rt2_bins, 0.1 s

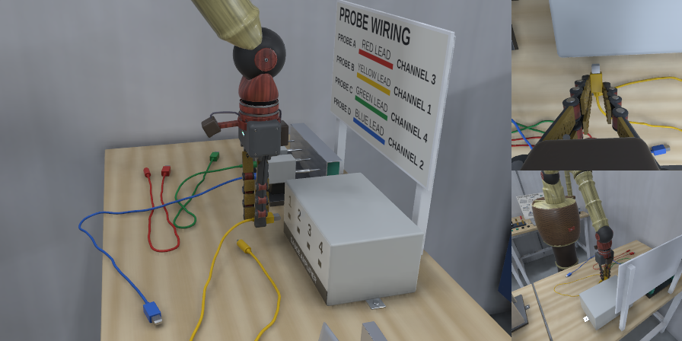R 704 -151 68, 0 0 -100, -22 -98 0, 17. Camera 324 -892 515, 41 82 -40, 89 -45 0

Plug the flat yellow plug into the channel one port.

0 130 127 128 128 128 128 255
